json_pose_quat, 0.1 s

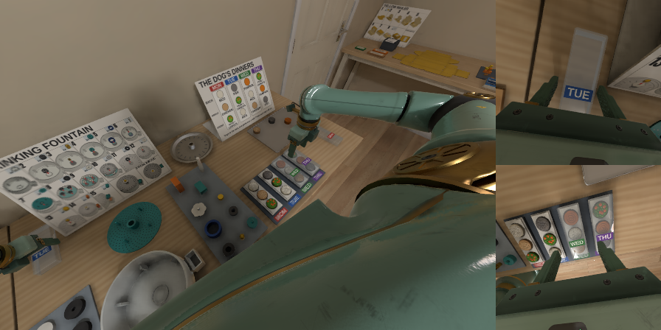R 352 -432 162, 0 0 -100, 18 -98 0, 69. L 548 489 26, 37 7 -93, 19 -98 0, 74. Base. Camera 94 -40 637, 50 -32 -80, -54 -84 0
{"right": {"position": [0.352, -0.432, 0.162], "rotation": [0.000, -0.996, -0.091, 0.000], "gripper": 0.069}, "left": {"position": [0.548, 0.489, 0.026], "rotation": [0.019, -0.977, -0.092, -0.189], "gripper": 0.074}, "base": [0.000, 0.000, 0.000]}

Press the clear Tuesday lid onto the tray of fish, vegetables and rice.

{"left": {"position": [0.548, 0.489, 0.025], "rotation": [0.020, -0.977, -0.092, -0.190]}}
